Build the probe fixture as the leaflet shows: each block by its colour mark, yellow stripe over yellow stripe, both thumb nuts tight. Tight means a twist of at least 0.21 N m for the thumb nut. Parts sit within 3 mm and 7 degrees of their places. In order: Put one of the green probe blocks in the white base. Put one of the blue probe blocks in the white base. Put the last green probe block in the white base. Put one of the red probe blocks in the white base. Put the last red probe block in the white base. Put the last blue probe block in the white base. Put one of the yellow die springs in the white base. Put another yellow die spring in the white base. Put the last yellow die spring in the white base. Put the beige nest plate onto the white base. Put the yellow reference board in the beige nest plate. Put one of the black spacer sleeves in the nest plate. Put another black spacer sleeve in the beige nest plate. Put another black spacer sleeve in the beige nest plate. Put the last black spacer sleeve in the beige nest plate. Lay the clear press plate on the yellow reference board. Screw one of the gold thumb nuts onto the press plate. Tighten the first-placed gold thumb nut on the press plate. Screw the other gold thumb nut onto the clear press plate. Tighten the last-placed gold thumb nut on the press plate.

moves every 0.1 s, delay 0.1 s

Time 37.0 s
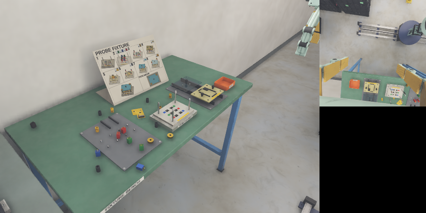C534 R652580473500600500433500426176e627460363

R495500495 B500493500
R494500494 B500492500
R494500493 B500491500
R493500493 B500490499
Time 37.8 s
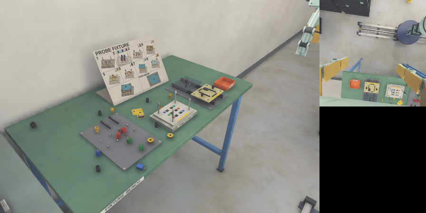C534 R652580473500600500433500426176e630456363

R490500489 B500486500
R490499489 B500485500
R490499489 B500485499
R490500488 B500484499
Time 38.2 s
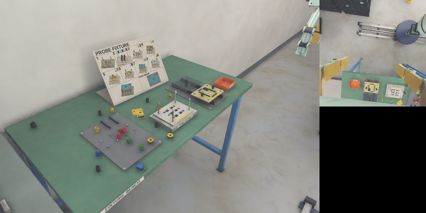C534 R652579473500600501433501426176e631453363

R489500488 B500483499
R488500488 B500483500
R488500487 B500483500
R488500487 B500483500
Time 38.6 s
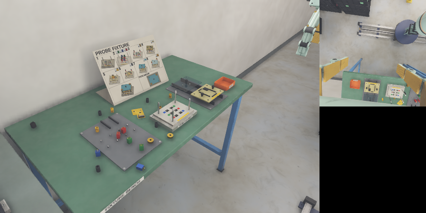C534 R652580473500600501433501426176e634451364

R489499488 B500483500
R488500487 B500483499
R488500487 B500483499
R489500487 B500483500
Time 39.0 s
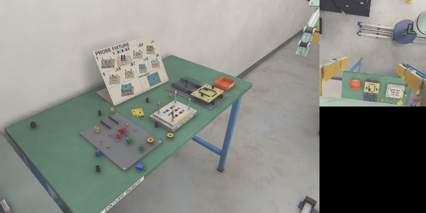C534 R652580472500600501433501426176e636448365

R489499488 B501483500
R489500488 B501484500
R488501489 B499484499
R490499488 B499485499
